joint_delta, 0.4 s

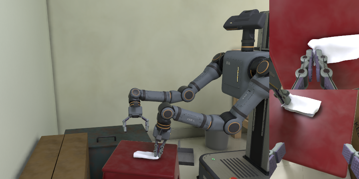R joints 46 -3 52 38 -90 -79, 647 -47 501, 8 64 -76, 99 -12 1, 106. L joints 26 -10 83 -2 -101 68, 570 125 451, 13 -13 -98, 90 -41 17, 4. Torso joints 325. Camera 849 1175 1007, -16 -96 -21, -99 16 -2

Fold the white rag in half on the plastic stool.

R500500502500499501500 L538492479490472504496
